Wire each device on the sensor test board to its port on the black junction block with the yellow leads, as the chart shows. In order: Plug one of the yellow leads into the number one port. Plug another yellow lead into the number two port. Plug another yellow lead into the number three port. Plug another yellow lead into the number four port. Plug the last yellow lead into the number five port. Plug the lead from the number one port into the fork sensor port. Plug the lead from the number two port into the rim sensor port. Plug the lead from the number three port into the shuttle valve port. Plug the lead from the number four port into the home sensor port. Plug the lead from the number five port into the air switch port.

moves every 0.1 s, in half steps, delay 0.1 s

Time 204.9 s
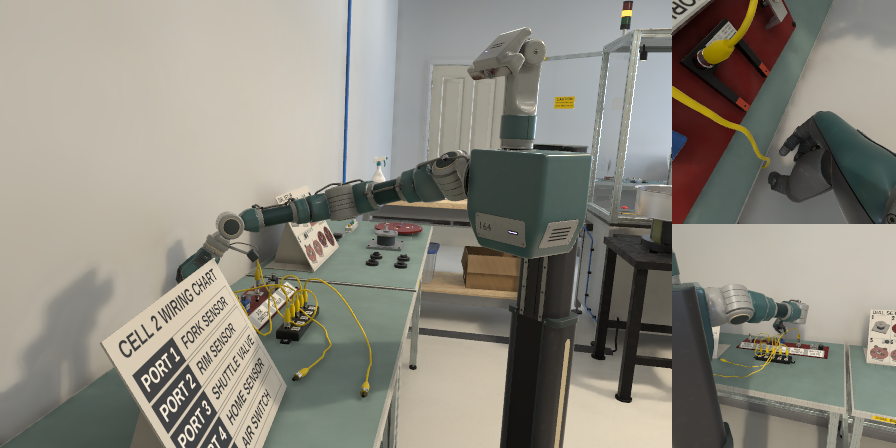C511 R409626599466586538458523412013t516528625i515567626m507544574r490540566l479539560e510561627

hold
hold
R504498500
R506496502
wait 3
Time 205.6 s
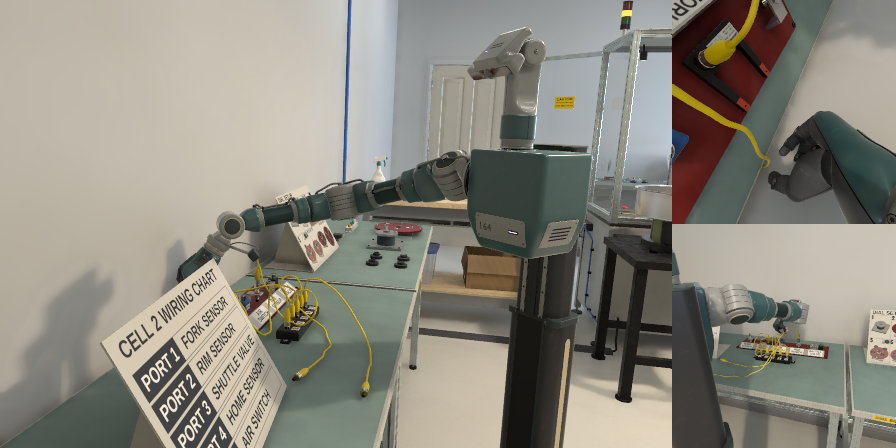C511 R410626599466586538458523412013t516528625i515567626m507544574r490540566l479539560e511561628

R504502498
R503504495
R503510495
R502514494
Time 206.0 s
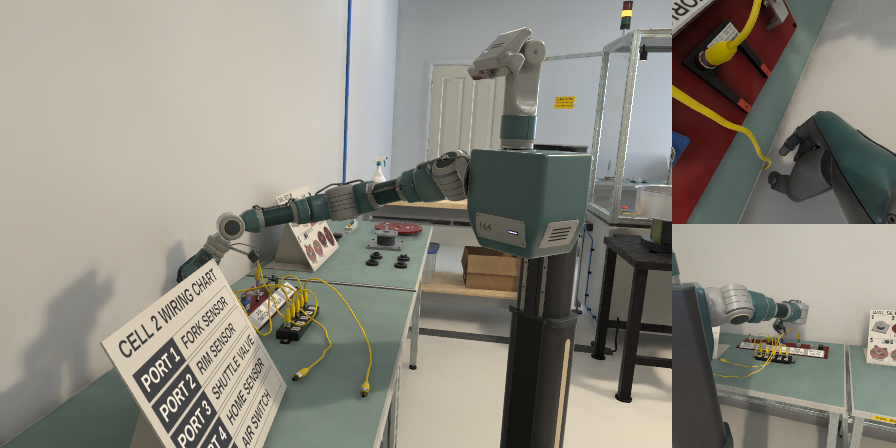C511 R410627599466586538458523412013t516528625i515567626m507544574r490540566l479539560e510561627

R502516497
R504514498
R504510498
R504506498
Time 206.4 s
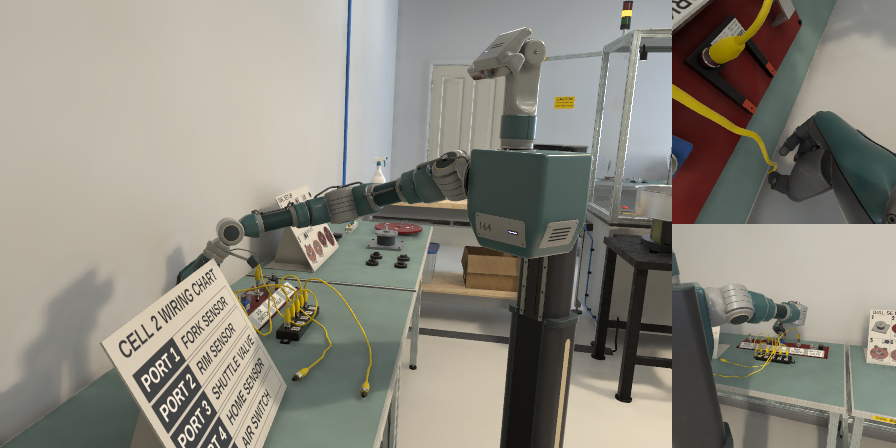C511 R409630598467586538458523412013t516528625i515567626m507544574r490540566l479539560e510563626

R503502499
hold
hold
hold
Rt499506500i500491500
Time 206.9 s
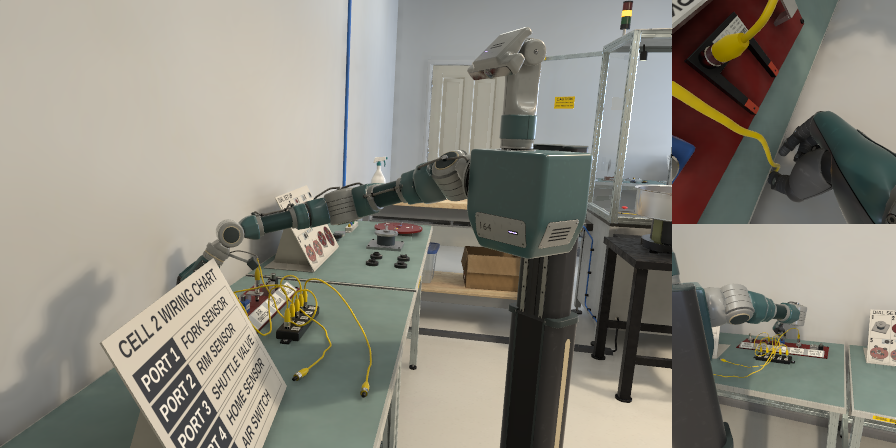C511 R409631598466586538458523412013t516528625i515567626m507544574r490540566l479539560e510564625

hold
Rt500506500i501490500
Rt500506500i501490499
Rt500505500
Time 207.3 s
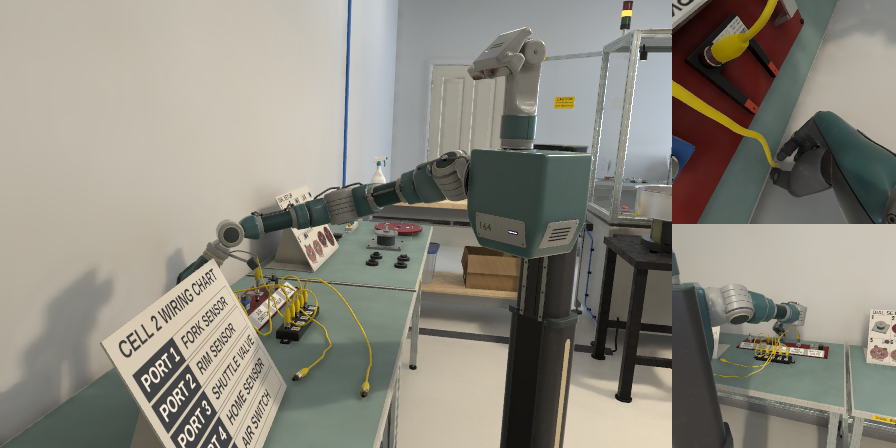C511 R409631598466586538458523412002t515534625i516558627m507544574r490540566l479539560e510564625

Rt500506500i501491498
Rt500506499i501493498
Rt500507499
Rt500510497i501491497
Rt502524490i504477489m500500497r500500498l500500498
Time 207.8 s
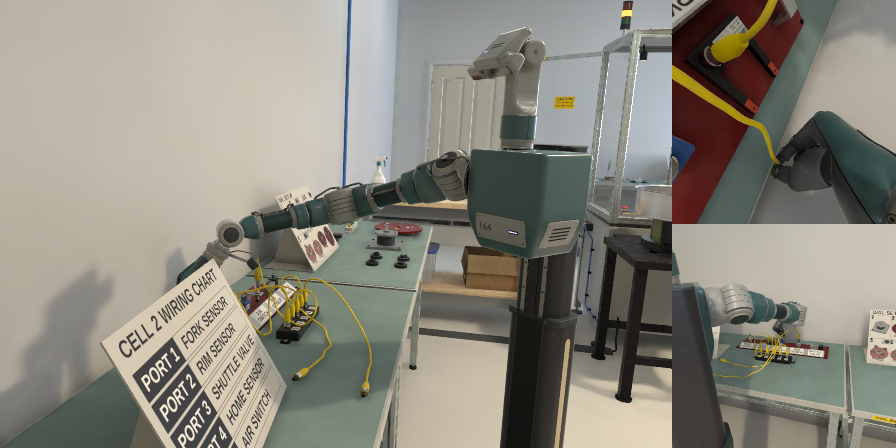C511 R409631598466586538458523412000t515538625i516553626m507544574r490540566l479539560e510564625

Rt504536481i508464479r500500497l500500497
Rt505540477i509460475m500500497l501500497
Rt504538478m500500497r500500497l501501497
Rm500500497r500500497
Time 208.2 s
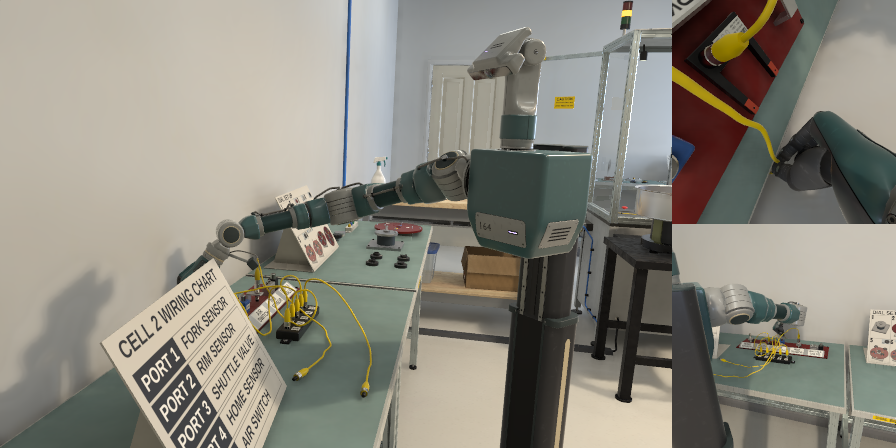C511 R409631598466586538458523412000t516541624i517551626m507544571r490540563l479539557e510564625

Rm500500497l500500498
Rm500500497r500500497l500500498
R504496498m500500497l500500498
R504490498m500500497r500501497l500501498
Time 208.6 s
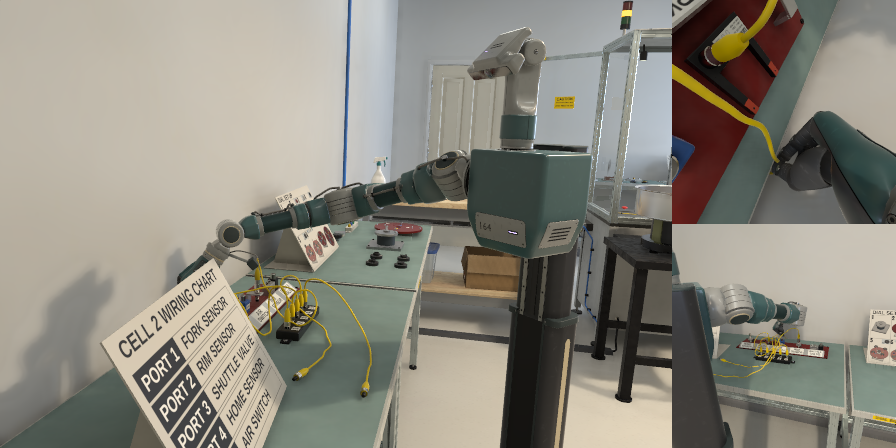C511 R409631598466586538458523412000t516541624i517551626m507544567r491540560l479540554e510564625

R506484499m500500497l500501498
R504478500
R503482499m500501498r499501499l500501499
Rr499501499
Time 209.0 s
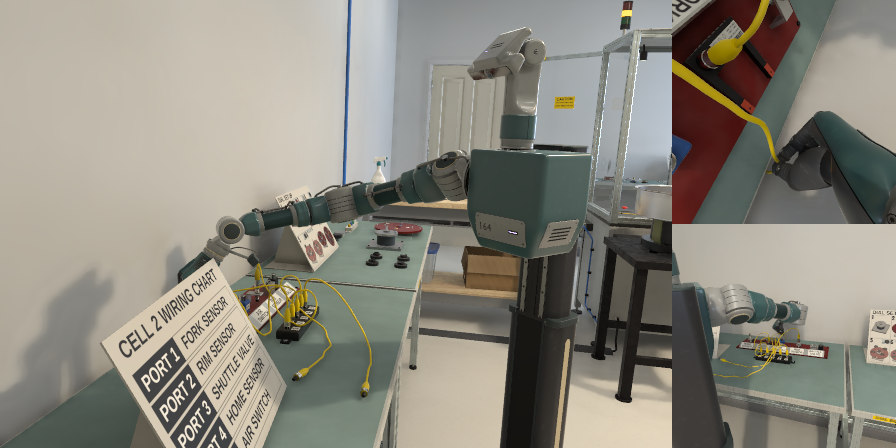C511 R409628599466586538458523412000t516541624i517551626m507544564r491541557l479541552e510563626

R504496498l500501499
Rr500501499
hold
Rr500502499
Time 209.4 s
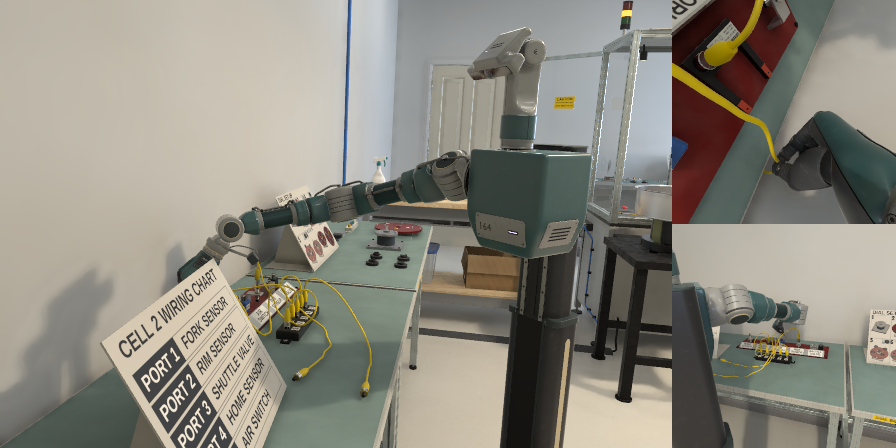C511 R409628598466586538458523412000t516541624i517551626m507545563r490542556l478542551e510562626

hold
hold
hold
R506488499
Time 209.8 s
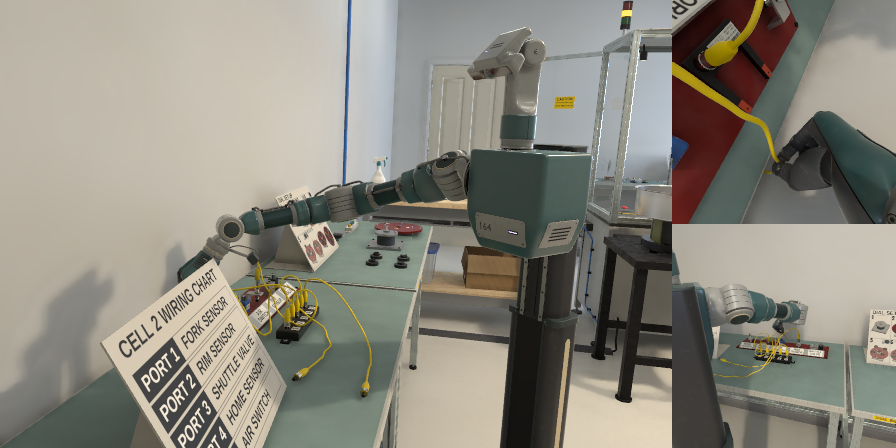C511 R409628598466586538458523412000t516541624i517551626m507545563r490543556l478542551e510562626

R506480499
R507470500
R507464500
R507454500
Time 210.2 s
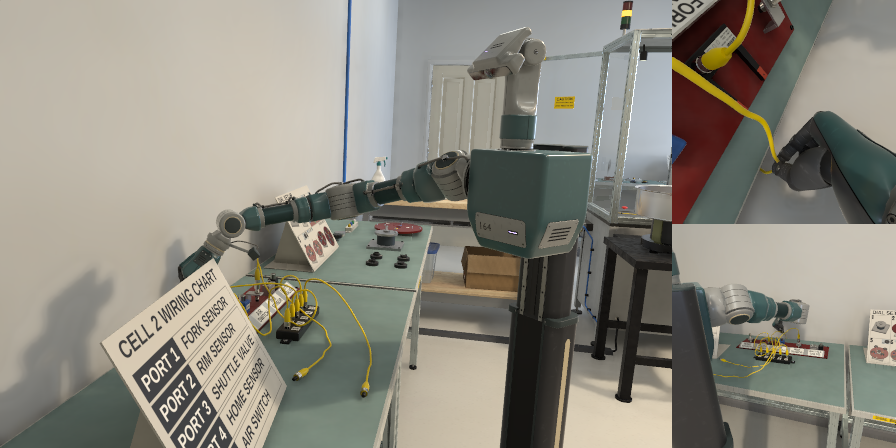C511 R410623598466586538458523412000t516541624i517551626m507545563r490543556l478542551e511561628

R509448501
R512444500
R513444499497500501500
R512444500
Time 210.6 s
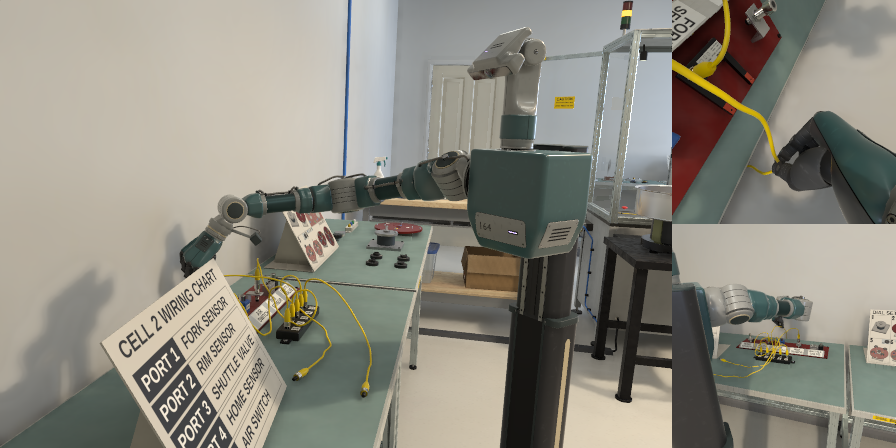C511 R411613599466586538458522412000t516541624i517551626m507545563r490543556l478542551e512557631

R513444501496500500500
R514442500e506478513
R517442499496502500500e503474514
R517442499494502498500
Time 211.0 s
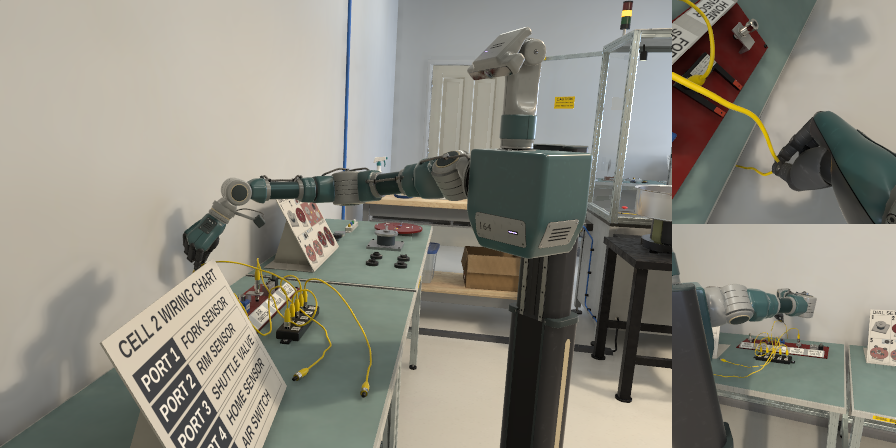C511 R413601599466587536458520411000t516541624i517551626m507545563r490543556l478542551e513552635

R518444502
R519444500494500498500
R521444501494502498500
R523444501494504498500
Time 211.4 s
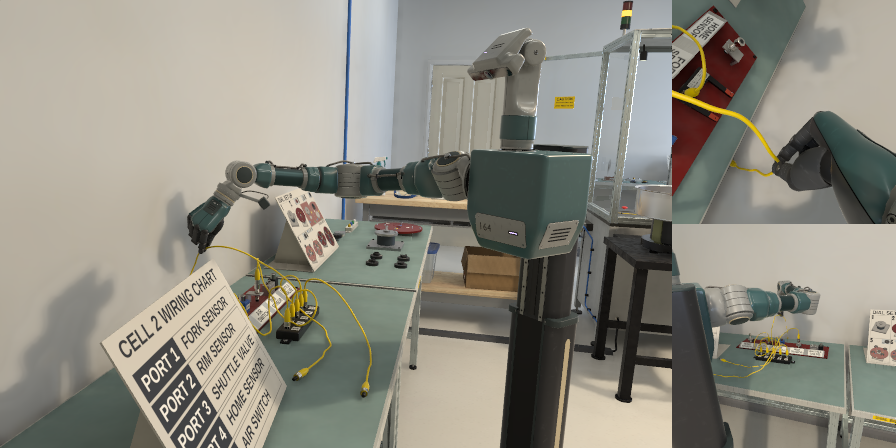C511 R417590599467589532457516411000t516541624i517551626m507545563r490543556l478542551e515548638

R524446503494504498500
R527448503492506497500
R528448504492506497500
R529448502492506497500
